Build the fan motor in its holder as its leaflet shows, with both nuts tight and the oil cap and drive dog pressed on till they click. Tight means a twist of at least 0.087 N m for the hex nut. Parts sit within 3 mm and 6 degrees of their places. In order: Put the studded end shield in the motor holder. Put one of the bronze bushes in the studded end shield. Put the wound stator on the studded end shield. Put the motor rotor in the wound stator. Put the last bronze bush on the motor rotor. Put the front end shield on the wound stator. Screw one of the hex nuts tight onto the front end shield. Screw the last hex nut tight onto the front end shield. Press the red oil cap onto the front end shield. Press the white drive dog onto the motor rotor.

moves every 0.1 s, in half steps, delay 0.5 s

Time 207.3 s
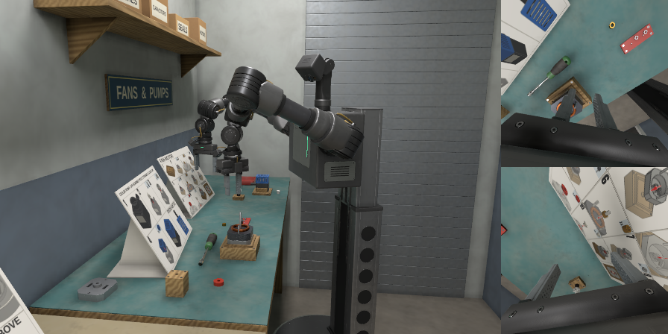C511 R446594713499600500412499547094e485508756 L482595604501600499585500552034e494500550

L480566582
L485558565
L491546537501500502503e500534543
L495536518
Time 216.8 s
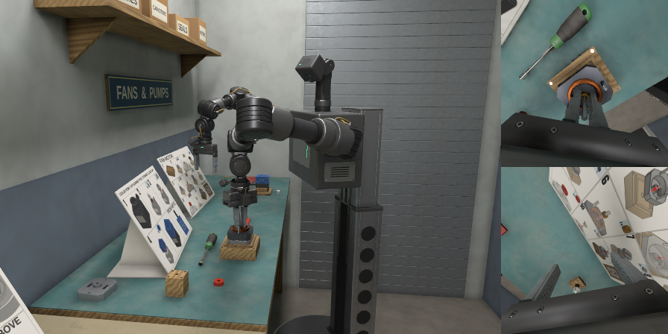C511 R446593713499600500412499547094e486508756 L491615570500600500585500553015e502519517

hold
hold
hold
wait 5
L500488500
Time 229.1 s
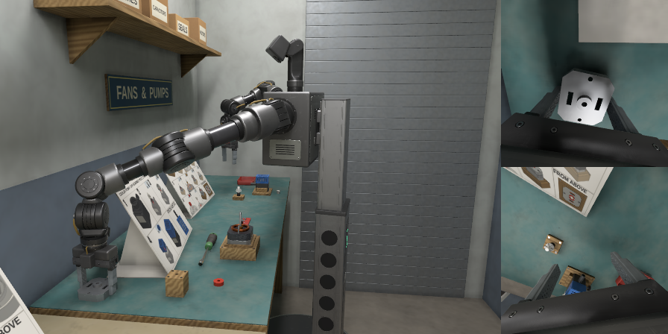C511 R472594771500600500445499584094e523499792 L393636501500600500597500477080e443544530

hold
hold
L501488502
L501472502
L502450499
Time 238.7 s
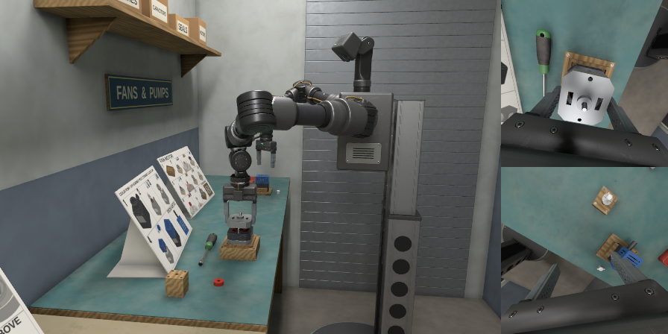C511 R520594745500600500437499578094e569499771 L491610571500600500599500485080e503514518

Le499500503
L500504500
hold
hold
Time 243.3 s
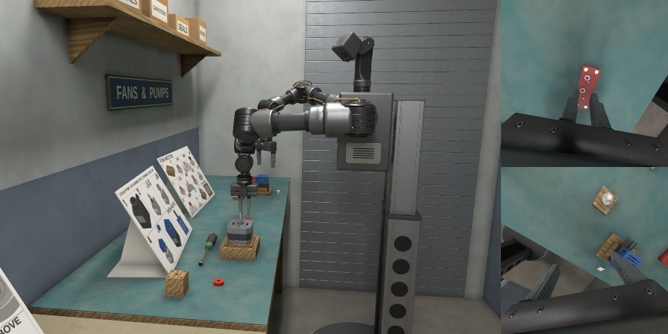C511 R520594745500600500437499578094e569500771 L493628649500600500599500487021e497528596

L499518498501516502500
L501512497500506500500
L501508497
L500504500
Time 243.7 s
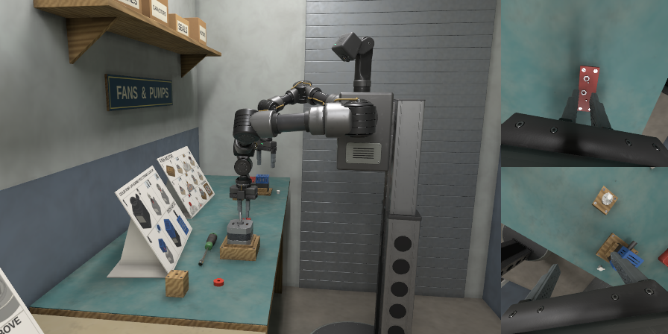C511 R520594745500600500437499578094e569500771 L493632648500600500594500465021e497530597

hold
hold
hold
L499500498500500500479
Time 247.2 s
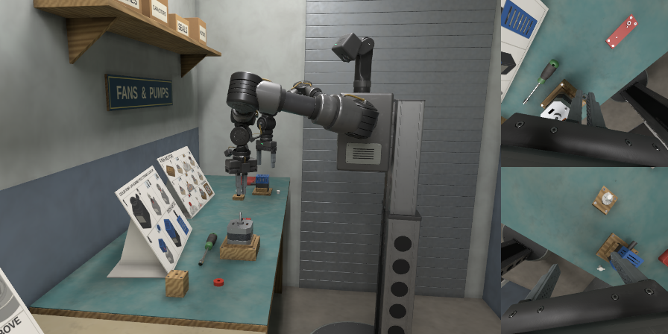C511 R520594745500600500437500578094e569500771 L491591598499600501586500551009e497499538

L497546452498474501500
L498544475498486501500
L498538494
L500532500500498500500
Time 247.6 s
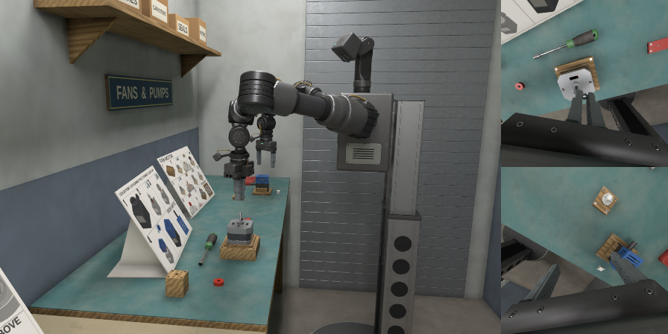C511 R520593744500600500437499578094e569500771 L490593570500600501551499586009e507503514

L500524500
L499514498
hold
L502502499
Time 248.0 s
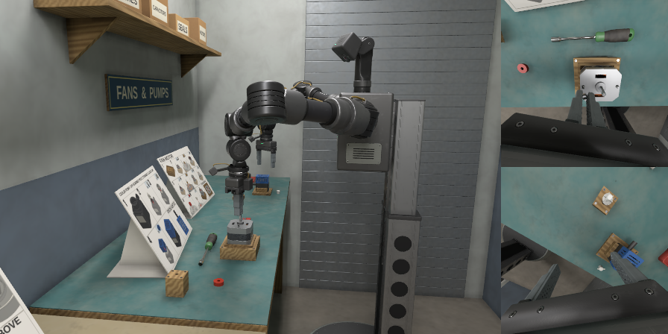C511 R520594745500600500437499578094e569500771 L489602561500600500536500593009e509510509

hold
hold
hold
L500504500
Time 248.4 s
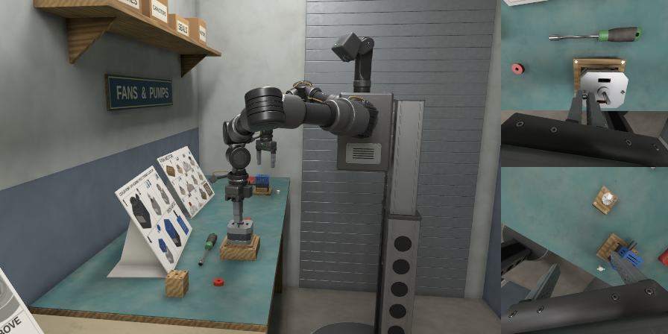C511 R520594745500600500437499578094e569500771 L489607561500600500535500594009e508512509

L500506500
L502508499
L503508501
L502508499
L499506498
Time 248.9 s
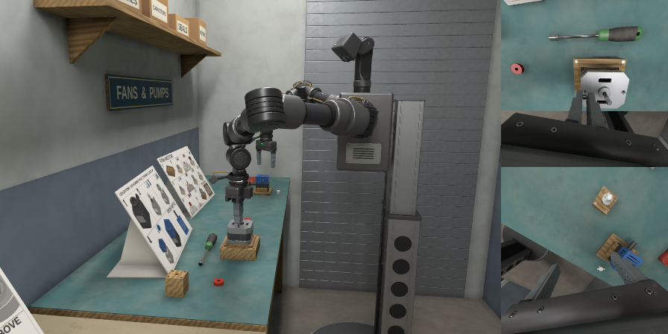C511 R520594745500600500437499578094e569500771 L489607561500600500535500594009e508512509

hold
L502502499
L503502501
hold
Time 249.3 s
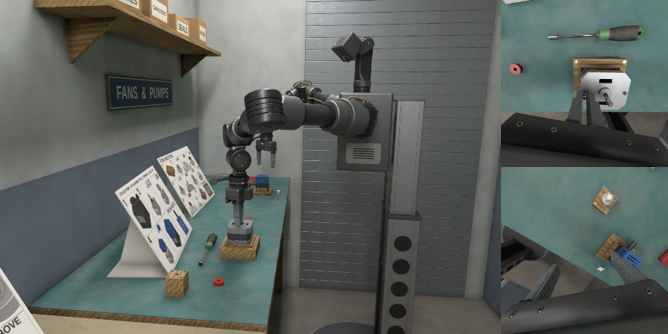C511 R520594745500600500437499578094e569500771 L490609561500600500535500594009e508513509

L501502502
L499502503
L498502501
L497500499
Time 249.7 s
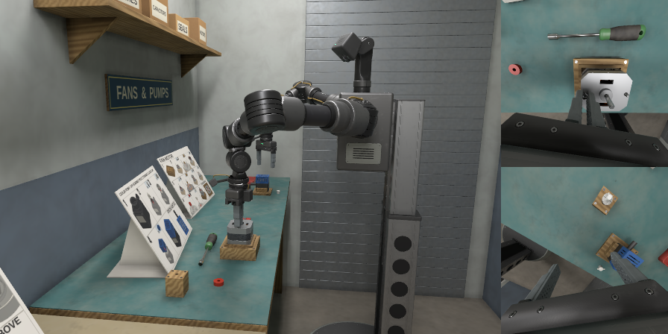C511 R520594745500600500437499578094e569500771 L490609561500600500535500594009e508514509

L497500499
hold
L499502498
L500504500
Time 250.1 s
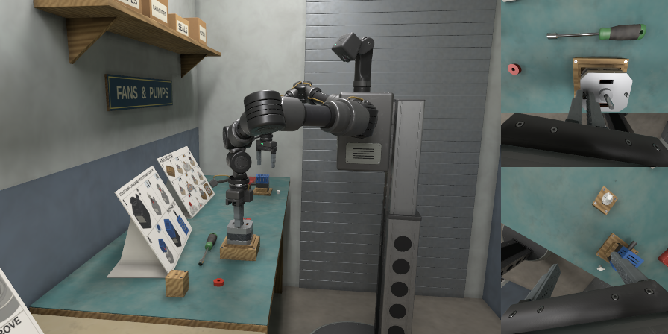C511 R520594745500600500437499578094e569500771 L490610561500600500535500594009e508514510

hold
hold
L500504500500546500500e498494504
L500504500500592500500e497490507
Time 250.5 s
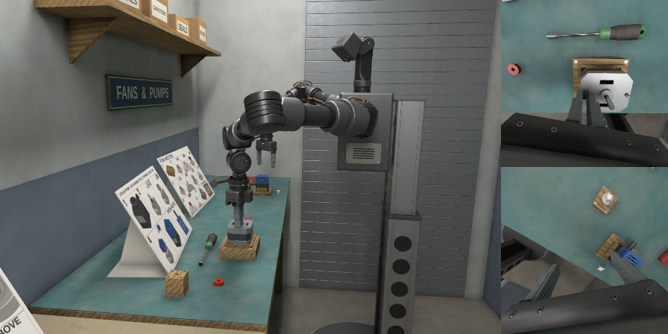C511 R520594745500600500437499578094e569500771 L490610561500600500535500594009e508514510

L500504500500616500500e497490507
L500502500500618500500
L500502500500616500500
L500502500500616500500
L500502500500616500500e497492507
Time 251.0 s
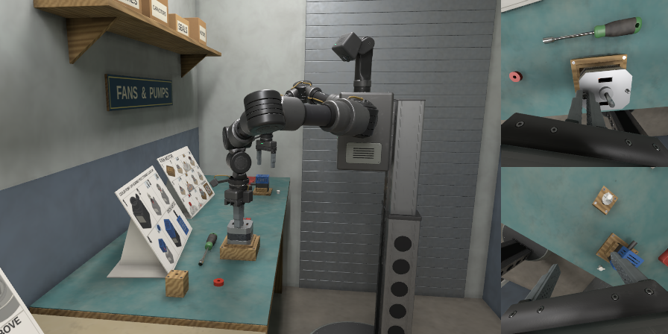C511 R520593745500600500437499578094e569499771 L490610561500600500562500578009e508513510

L500502500500618500500e497490507
L500502500500616500500e500506500
L500504500500616500500e501512497
L500502500500616500500
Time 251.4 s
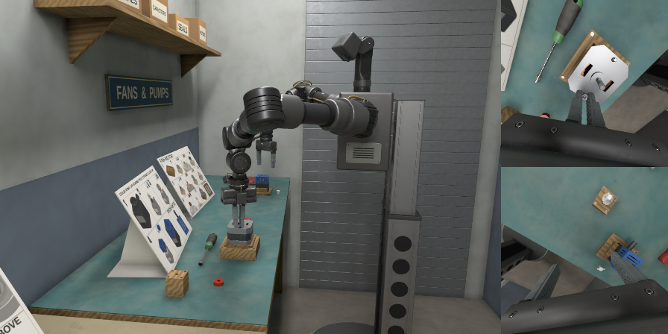C511 R520594745500600500437499578094e569500771 L490610561500600500600500507009e508512510

L500502500500616500500
L500502500500616500500
L502502499500616500500e499492503
L502502499500616500500e500500500
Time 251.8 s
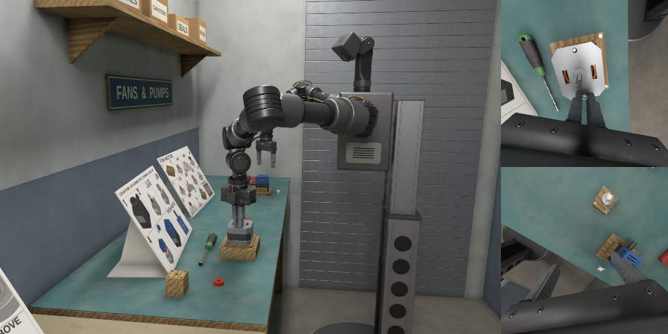C511 R520594745500600500437499578094e569500771 L489610561500600500564500423009e508512511

L502502499500618500500e503510493
L500502500500616500500e501508497
L500502500500616500500e500498500
L500502500500616500500e498494504
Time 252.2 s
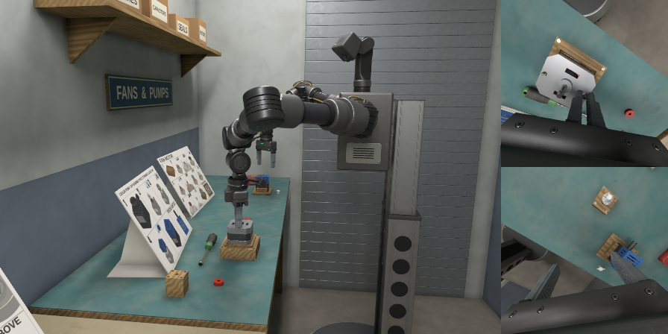C511 R520594745500600500437499578094e569500771 L489610561500600500497500400009e507511511

L500502500500616500500e499494503
L502502499500616500500e500498500
L502502499500616500500e503512493
L500502500500616500500
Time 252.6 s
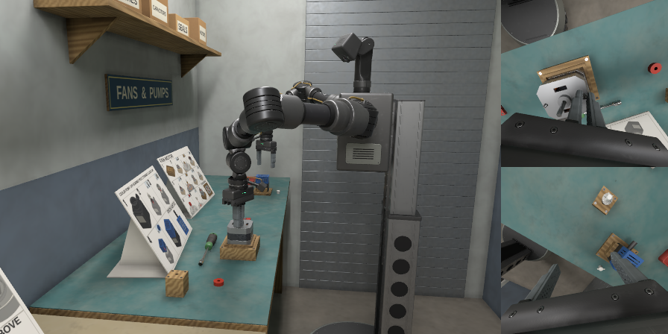C511 R520593745499600500437499578094e570500771 L489610561500600500424500435009e507512511

L500502500500616500500
L500502500500616500500
L500502500500608500500
L500502500500568500500e498492504
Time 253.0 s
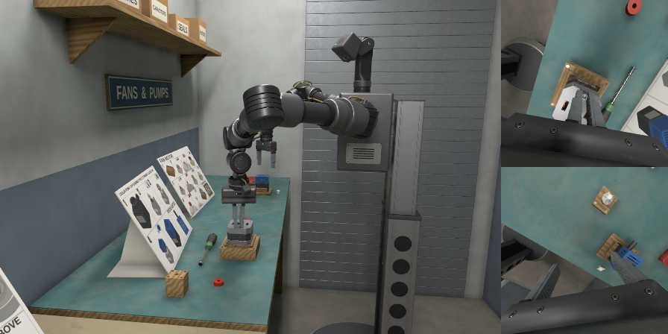C511 R520594745500600500437499578094e569500771 L490610561500600500403500523009e508511511

L500502500500528500500
hold
hold
hold
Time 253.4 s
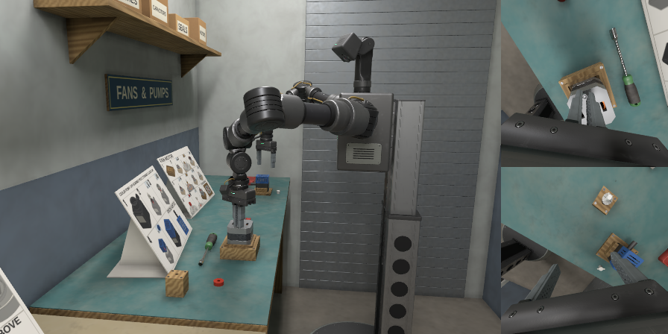C511 R520594745500600500437499578094e569500771 L490610561500600500447499585009e508512510

L500502500500498500514
L500502500500498500508
hold
hold
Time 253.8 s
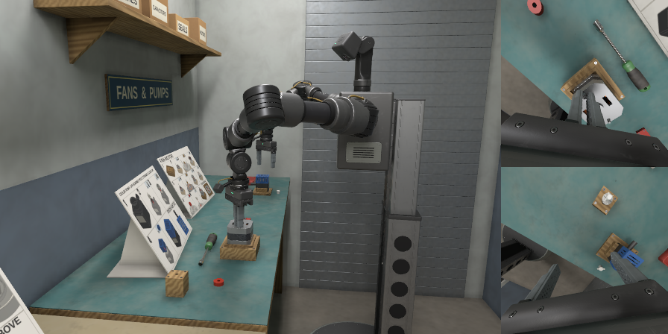C511 R520594745500600500437499578094e569499771 L490610561500600500452500588009e507511511

hold
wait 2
L499502498
L499502498500476500500
L500502500500434500500
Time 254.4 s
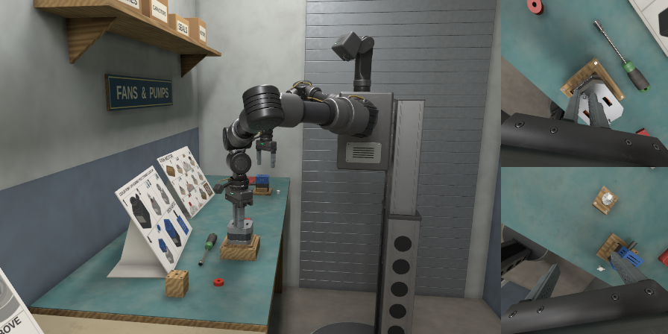C511 R520594745500600500437499578094e569499771 L490611561500600500451500587017e507511511

L500500500500402500500
L500500500500390500500
L500500500500388500500e500504500
L501500502500388500500e500502500
L501498502500390500500e500504500
L500498500500388500500e501506497
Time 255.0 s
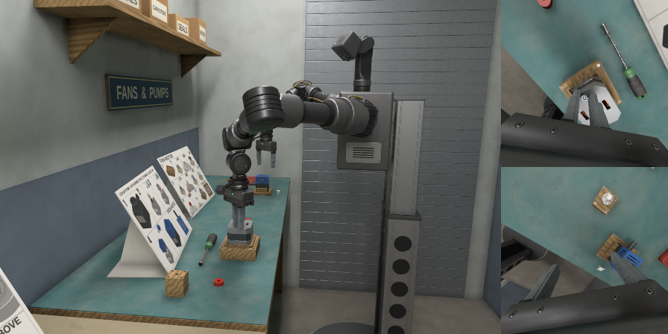C511 R520594745500600500437499578094e569499771 L489611561500600500427500569017e508512510

L500500500500388500500e501506497
L500502500500386500500e501508497
L500502500500388500500e501508497
L500500500500388500500e501506497
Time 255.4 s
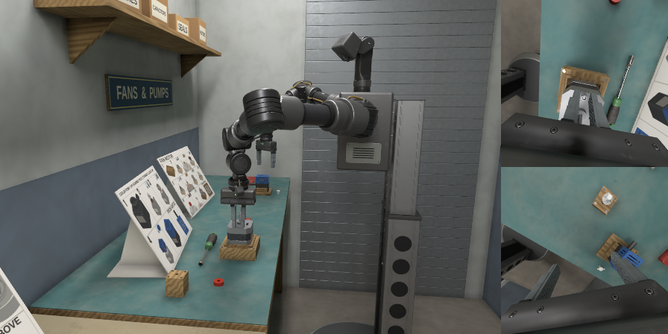C511 R520594745500600500437499578094e569500771 L489611561500600500401500486017e508514510

L500500500500390500500e502508496
L500498500500390500500e502506496
L500498500500388500500e502508496
L500500500500386500500e501506497
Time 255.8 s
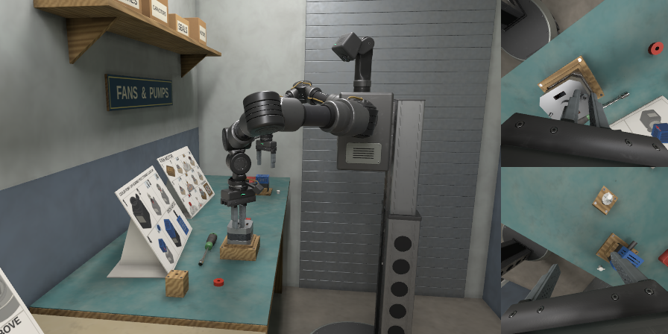C511 R520593745500600500437499578094e569499771 L489611561500600500443500418017e508515510

L499502498500388500500e501506497
L499500498500390500500e501502497
L502500499500390500500
L500500500500390500500
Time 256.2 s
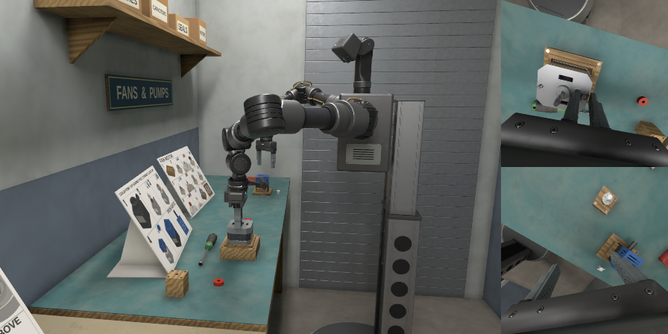C511 R520594745500600500437499578094e570500771 L489611561500600500508500400017e508516509

L500500500500388500500
L501500502500388500500
L501500502500388500500e498490504
L501500502500388500500e496482505
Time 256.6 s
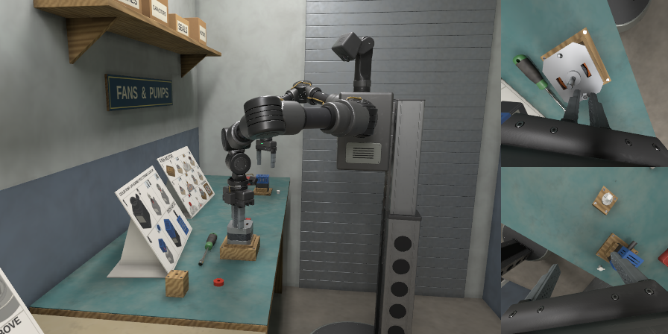C511 R520594745500600500437499578094e569499771 L489611561500600500578500437017e508518509

L500498500500390500500e499492503
Re502500499 L500500500502388499500e502502499
L500500500502412499500
L500500500500454500500
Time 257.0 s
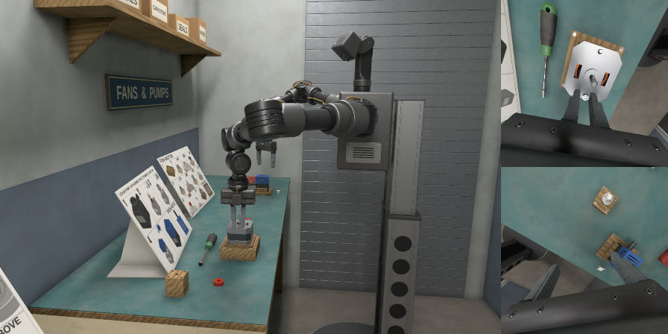C511 R520594745500600500437499578094e569499771 L489611561500600500599500513017e508519508

hold
L500500500500500500500
hold
L500498500500500500483
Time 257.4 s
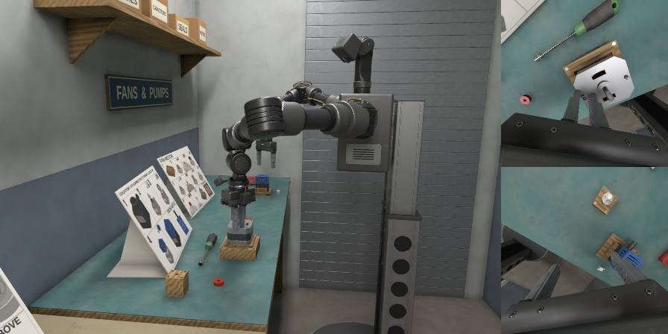C511 R520594745500600500437499578094e570499771 L489611561500600500561500579017e508518509

L500500500500502500500
L500500500500504500500
L500500500500506500500
L500500500500516500500
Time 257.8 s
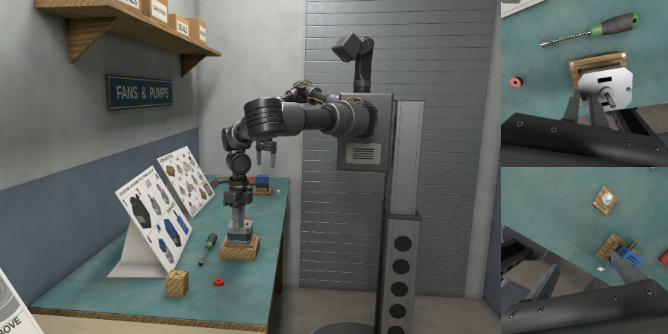C511 R520594745500600500437499578094e569499771 L489611561500600500551500586017e508518509

L500500500500550500500
L500500500500586500500
L500500500500606500500e499492503
L500500500500610500500e498488504
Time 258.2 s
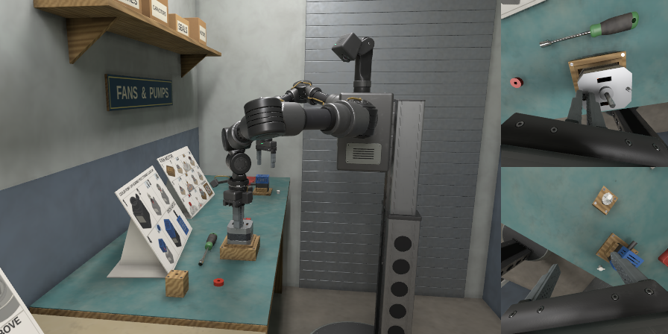C511 R520594745500600500437499578094e569499771 L489611561500600500553500585009e508518509

L500500500500610500500e498492504
L499500498500610500500e500492500
L499500498500612500500e499494503
L499500498500610500500e499494503
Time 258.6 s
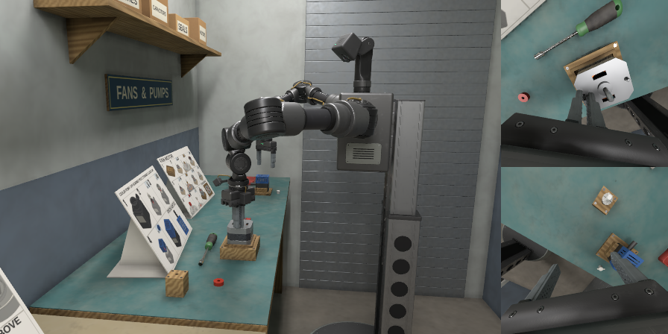C511 R520594745500600500437499578094e569500771 L489611561500600500589500546009e508517509

L499500498500608500500e498492504
L499500498501608502500e499492503
L499500498501612502500
L499500498501612502500
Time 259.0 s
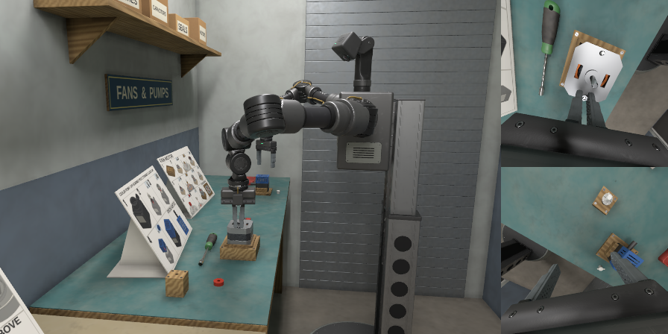C511 R520594745500600500437499578094e570500771 L490611561500600500598500478009e508516509

L497500499498610501500
L497500499498610501500e498490504
L498500501501610502500e499488503
L498500501501610502500e499490503
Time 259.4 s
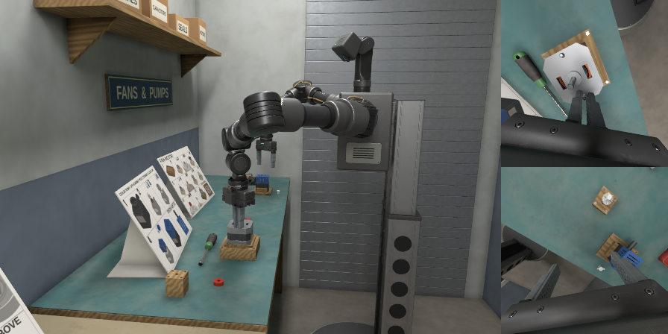C511 R520594745500600500437499578094e569499771 L490611561500600500553500415009e508514510

L498500501500612500500e498490504
L498500501500610500500e499492503
L498500501500610500500e499492503
L498500501500610500500e501504497
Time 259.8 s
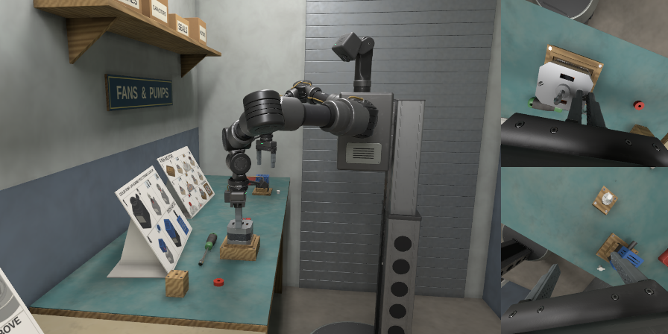C511 R520594745500600500437499578094e569499771 L490611561500600500477500403009e508513511

L498500501500610500500e502512492
L498500501501610502500e502506496
L498498501500612500500
L498498501500608500500
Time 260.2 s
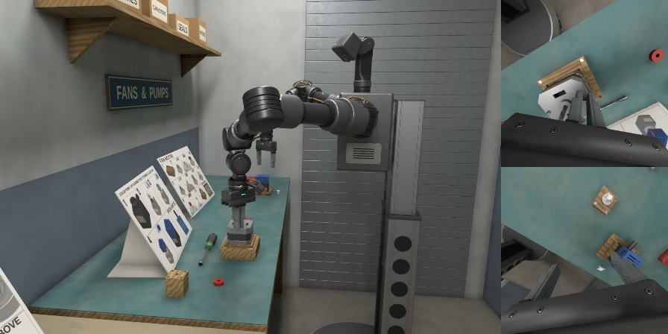C511 R520594745500600500437499578094e569500771 L490611561500600500409500458009e507511511

L500498500500610500500
L500498500500602500500
L500498500500568500500e498490504
hold
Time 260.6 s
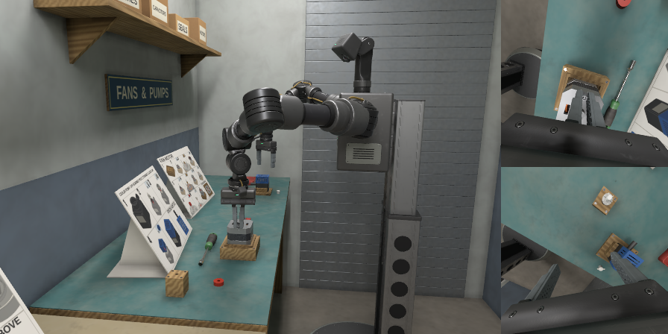C511 R520594744500600501437499578094e569500771 L489611561500600500403500526009e507512511

hold
hold
hold
L500498500500498500514
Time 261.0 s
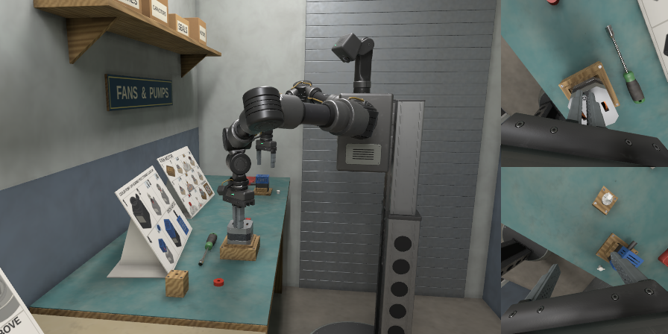C511 R520594745500600500437499578094e569499771 L489611561500600500446500584009e507511511

L500498500500496500508
L500498500500494500500
L500500500500484500500
L500502500500450500500
